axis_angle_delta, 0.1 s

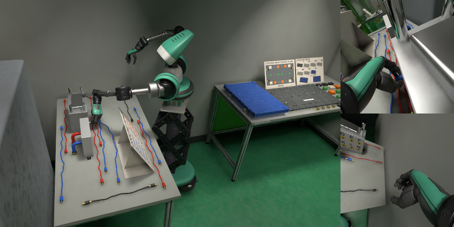R 414 -201 1204, 0 0 -100, 100 0 0, 28, tips 15 25 124, 21 68 125, 4 68 126, -12 69 122, -28 71 109. L 552 320 911, 21 19 -96, 55 -83 -4, 14, tips 15 -32 124, 24 -61 126, 7 -61 125, -10 -43 56, -22 -42 51. Base. Camera -251 1761 2093, 12 -82 -56, -98 -20 8

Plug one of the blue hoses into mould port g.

right position: 0.0 0.0 0.0; gripper: 2.8; thumb: -0.1 0.0 0.0; index: 0.0 -0.1 0.0; middle: 0.0 0.0 0.0; ring: 0.0 0.0 0.0; little: 0.0 0.0 0.0
left position: 0.2 0.1 0.0; gripper: 0.0; thumb: 0.2 -1.3 -0.4; index: -0.1 0.7 -0.2; middle: 0.0 0.7 -0.3; ring: 0.0 0.0 0.0; little: 0.0 0.0 0.0
